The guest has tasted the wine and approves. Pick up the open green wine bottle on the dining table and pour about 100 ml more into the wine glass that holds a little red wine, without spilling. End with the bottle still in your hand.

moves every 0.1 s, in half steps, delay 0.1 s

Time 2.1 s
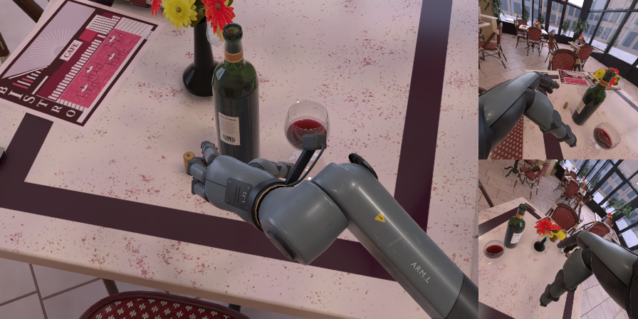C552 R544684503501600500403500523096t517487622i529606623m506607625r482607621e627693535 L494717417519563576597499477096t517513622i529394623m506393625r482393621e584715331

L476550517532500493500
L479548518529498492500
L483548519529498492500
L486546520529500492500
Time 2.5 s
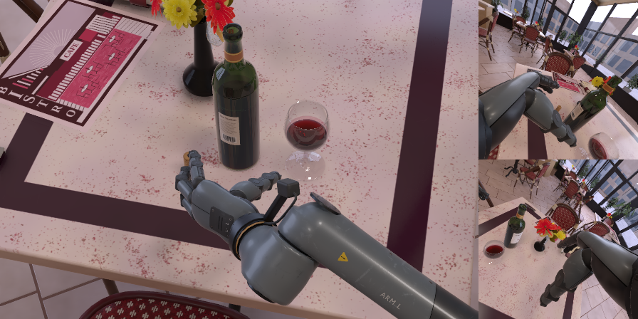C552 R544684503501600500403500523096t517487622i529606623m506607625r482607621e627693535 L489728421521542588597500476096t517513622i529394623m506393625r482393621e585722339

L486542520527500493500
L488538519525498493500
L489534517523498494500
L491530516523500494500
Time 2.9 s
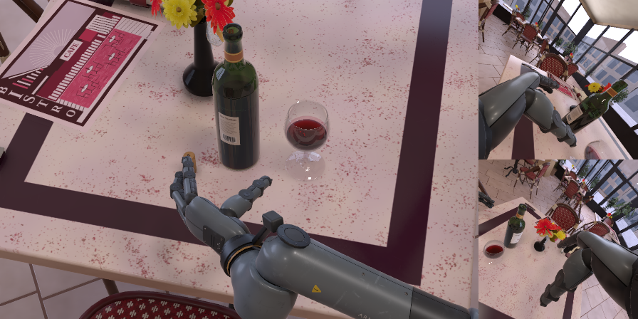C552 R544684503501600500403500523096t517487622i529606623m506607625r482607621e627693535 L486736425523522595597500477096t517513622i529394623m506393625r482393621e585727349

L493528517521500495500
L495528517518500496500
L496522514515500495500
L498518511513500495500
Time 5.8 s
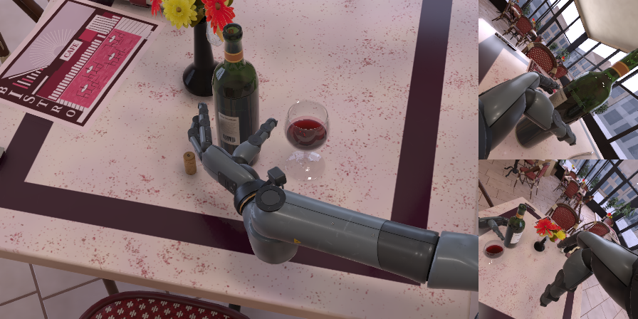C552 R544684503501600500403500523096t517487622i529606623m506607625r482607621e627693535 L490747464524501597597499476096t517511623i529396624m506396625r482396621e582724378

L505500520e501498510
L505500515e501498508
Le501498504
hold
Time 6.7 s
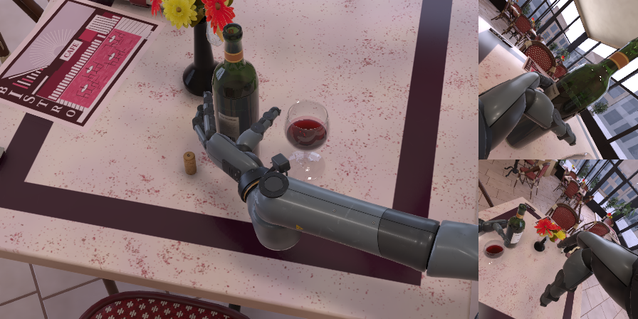C552 R544684503501600500403500523096t517487622i529606623m506607625r482607621e627693535 L491747469524501597597499476095t517510623i529398625m506398625r483398621e582724381

Lt500496500m500505500r500505500
Lt500496500i500503500m500505500r500505500
Lt500496500i500504500m500505500r500505500
Lt500496500m500505500r500505500
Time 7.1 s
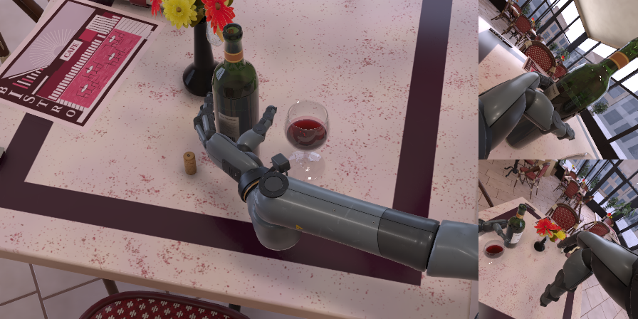C552 R544684503501600500403500523096t517487622i529606623m506607625r482607621e627693535 L491747469524501597597499476083t517504624i528404625m506404625r483405621e582724381

Lt500496500i500503500m500505500r500505500
Lt500496500i500503500m500505500r500505500
Lt500496500i500504500m500505500r500501500
Lt499496500m500499500
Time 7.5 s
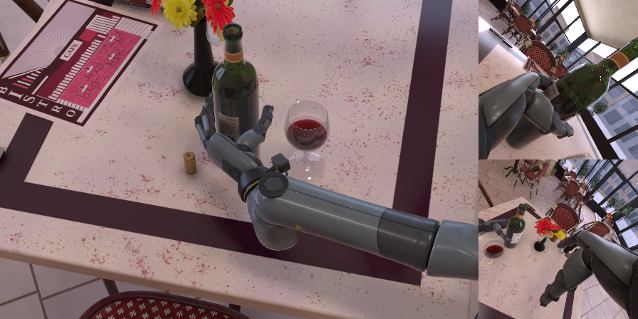C552 R544684503501600500403500523096t517487622i529606623m506607625r482607621e627693535 L491747469524501597597499476073t517498624i528408625m506410625r483409621e582724381

Lt499496500i500499500m500499500r500499500
Lt500496500
Lt500496500
Li500499500
Lt500497500
Lt500495500i500503500m500502500r500501500
Lt501480498i499512500m500507499r500503500
Lt502466494i499520500m500511499r500506500
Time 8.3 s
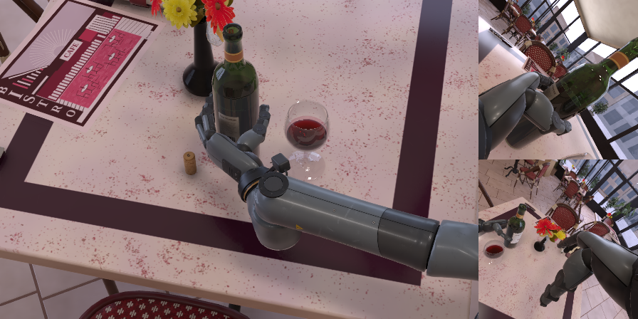C552 R544684503501600500403500523096t517487622i529606623m506607625r482607621e627693535 L492747469524501597597499476067t517491624i528408625m506409625r483408621e582724381

Lt503462492i498521500m500513499r500507500
Lt503461490i498522498m500515498r500507500
Lr500507500
hold
Lr500507500
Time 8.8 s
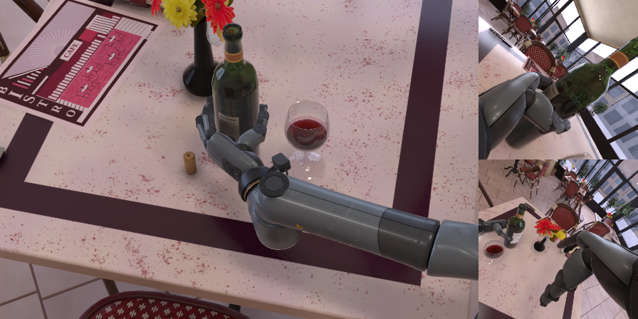C552 R544684503501600500403500523096t517487622i529606623m506607625r482607621e627693535 L492747469524500597597499476061t516488623i527411625m506411624r484410621e582724381

hold
hold
hold
L499500496
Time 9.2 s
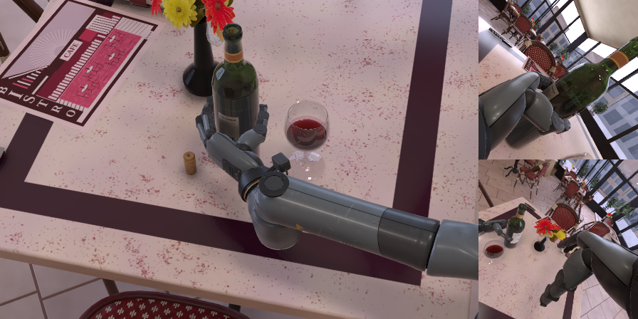C552 R544684503501600500403500523096t517487622i529606623m506607625r482607621e627693535 L492747469524501597597499476061t516488623i527411624m506411624r484410621e582724381

hold
hold
L499494496
L499488496
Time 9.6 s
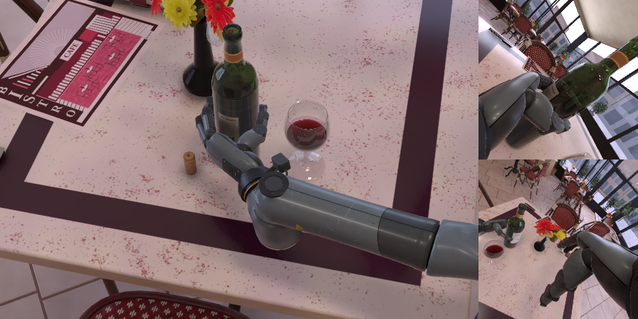C552 R544684503501600500403500523096t517487622i529606623m506607625r482607621e627693535 L492747469524501597597499476061t516488623i527411624m506411624r484410621e582724381

L499478496
L499466498
L502456499t507461491i499520499
L504452499501500502500
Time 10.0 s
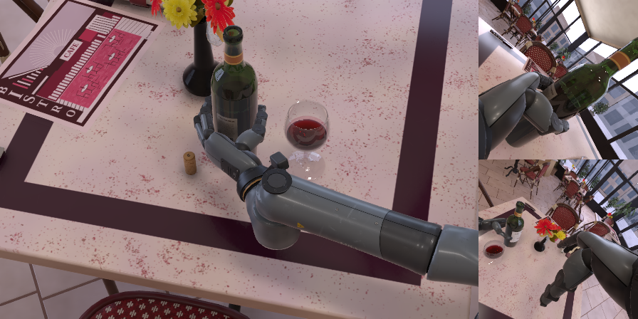C552 R543684503501600500403501523096t517487622i529606623m506607625r482607621e627693535 L491745468523501597597499477061t513489623i527412624m506411624r483409621e583725379

L501452497
L501456496
L499464492e495500479
L499468492e492496477
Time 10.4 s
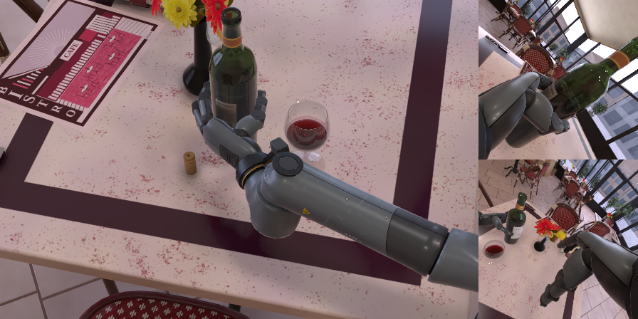C552 R543684503501600500403501523096t517487622i529606623m506607625r482607621e627693535 L491736468523500597597499477061t515489623i527412624m506411624r483409621e583727376

L500472494t508461490r500508500e491494480
L502480495e492494484
Le495496491
hold
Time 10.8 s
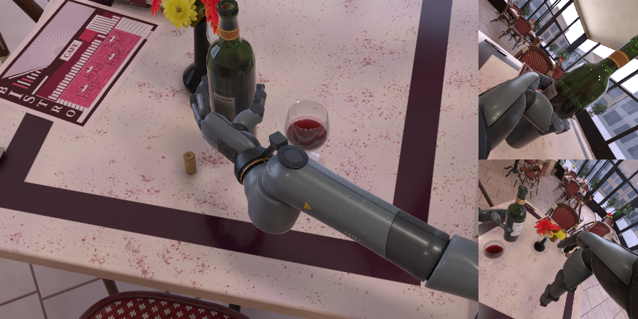C552 R543684503501600500403501523096t517487622i529606623m506607625r482607621e627693535 L491731466523500597597499477061t516488623i527412624m506411624r484410621e582726371

hold
hold
hold
hold
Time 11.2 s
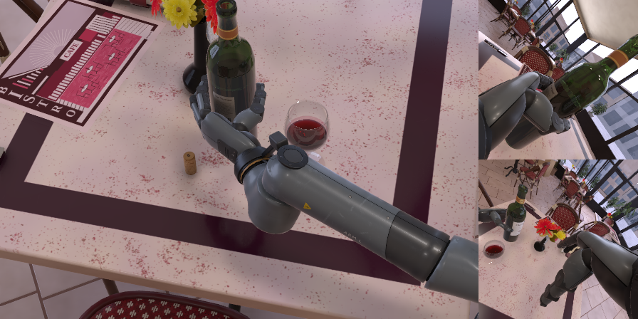C552 R543684503501600500403501523096t517487622i529606623m506607625r482607621e627693535 L491731466523500597597499477061t516488623i527412624m506411624r484410621e582726371

L504492501
L504490501
hold
L502494499
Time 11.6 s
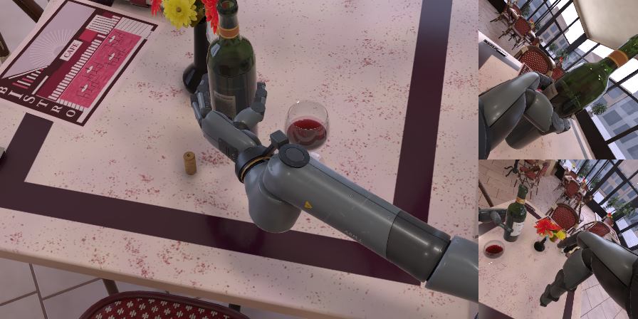C552 R543684503501600500403501523096t517487622i529606623m506607625r482607621e627693535 L491731466523500597597499477061t516488623i527412624m506411624r484410621e582726371

hold
hold
L501492497499500503500
L502492493498498505500
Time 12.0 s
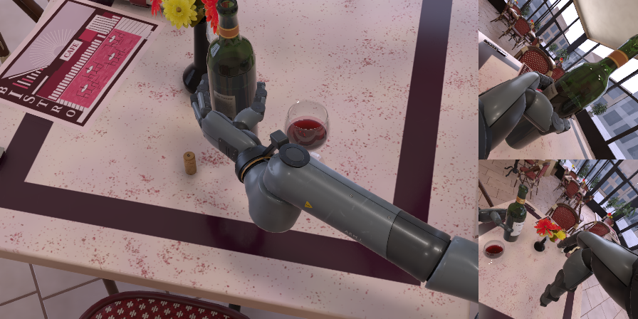C552 R543684503501600500403501523096t517487622i529606623m506607625r482607621e627693535 L491731466523500597597499477061t516488623i527412624m506411624r484410621e582726371

L501490489496498508500
L501492489494498508500
L498490488494498508500
L500490487495498510500
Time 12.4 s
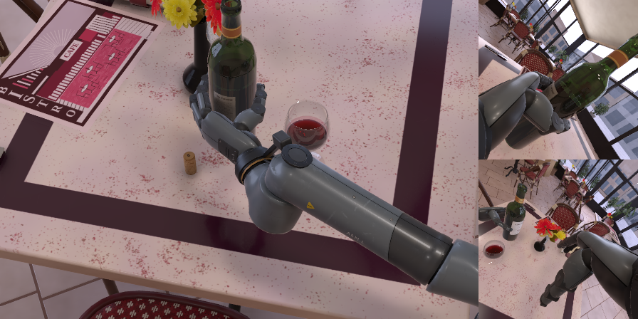C552 R543684503501600500403501523096t517487622i529606623m506607625r482607621e627693535 L490730465522504597597503478061t517488623i527412624m506411624r484410621e582726369

L499490485493498511500
L499492484491496511500
L498490482492496513500
L497490480493496515500
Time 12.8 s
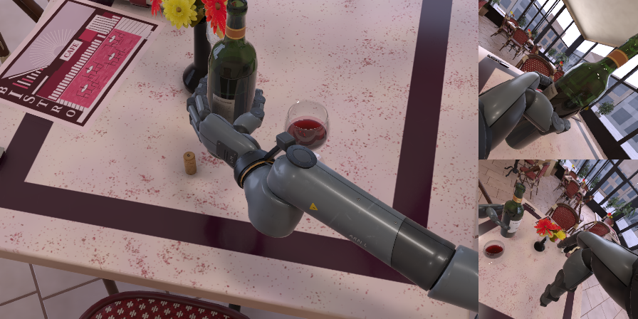C552 R543684503501600500403501523096t517487622i529606623m506607625r482607621e627693535 L490730462519510598598509480061t517488623i527412624m506411624r484410621e583727366

L497490480493496515500
L499492479491496516500
L498494477489496517500
L498494477491494516500
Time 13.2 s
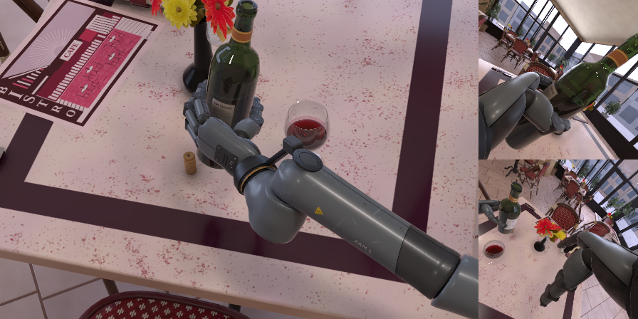C552 R543684503501600500403501523096t517487622i529606623m506607625r482607621e627693535 L489729458515518597597518482061t517488623i527412624m506411624r484410621e583728363

L498494477491494518500
L500494477489496518500
L498496477488494519500
L498498477489494518500
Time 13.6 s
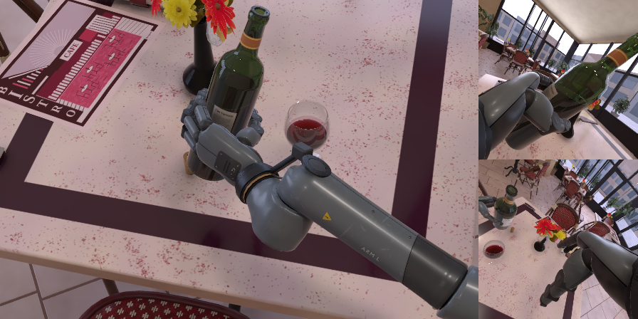C552 R543684503501600500403501523096t517487622i529606623m506607625r482607621e627693535 L488730453508526596594529484061t517489623i527412624m506411624r484410621e585729359

L499500479489496518500
L499502479489494518500
L499502479488494519500
L501504478488494519500
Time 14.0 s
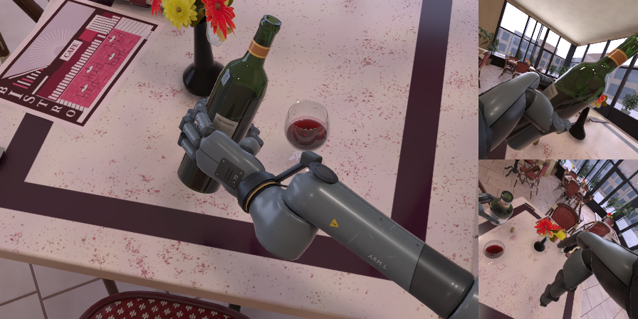C552 R543684503501600500403501523096t517487622i529606623m506607625r482607621e627693535 L486731448500535594590540485061t518489623i527412624m506411624r484411621e586730356

L501504478488494521500i499521499r499506500
L501508478489496518500
L500506481489496518500
L500508481489494518500
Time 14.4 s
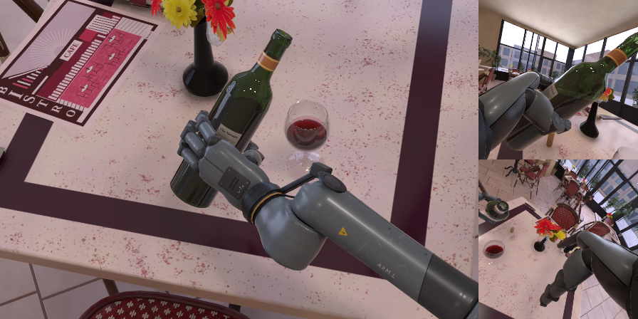C552 R543684503501600500403501523096t517487622i529606623m506607625r482607621e627693535 L486734443491542590585551485061t518489623i527412624m506412624r484411621e589731353

L502508482489494518500
L502508482489496517500
L502510482489496517500
L502512482491496516500
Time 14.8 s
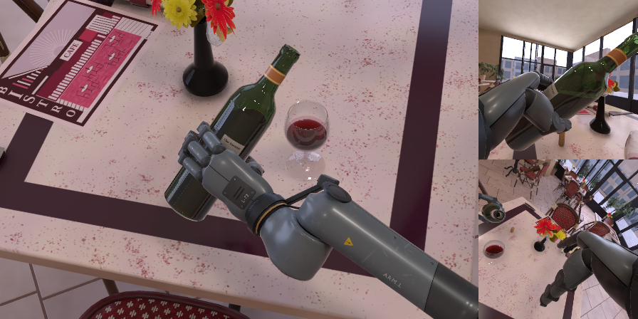C552 R543684503501600500403501523096t517487622i529606623m506607625r482607621e627693535 L485737440481547586578560484061t518489623i527412624m506412624r484411621e591733351

L501510485491496516500t503460490i499520499r499506500
L502510487490496514500
L502510487492496513500
L502510487492496513500
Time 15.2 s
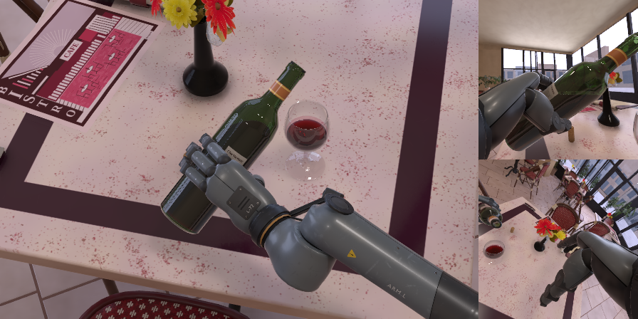C552 R543684503501600500403501523096t517487622i529606623m506607625r482607621e627693535 L485741436473551582572567482061t518489623i527412624m506412624r484411621e593734350

L502510489493496511500
L503508490493498511500
L502506493494498508500
L502504495494498508500
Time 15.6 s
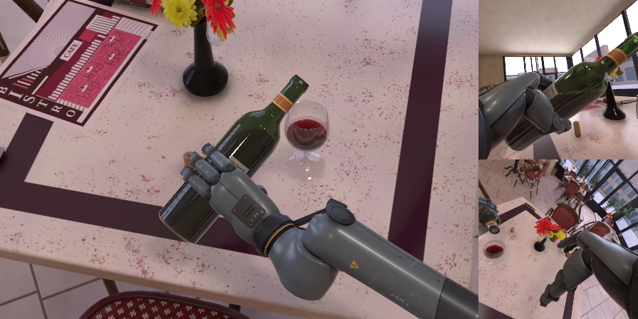C552 R543684503501600500403501523096t517487622i529606623m506607625r482607621e627693535 L485745434467552579566572480061t518489623i527412624m506412624r484411621e595735350

L502502495496498508500t502460490i499520499r499506500
L502500493498498505500i499520499r499506500
Li499520499r499506500
Li499520499r499506500
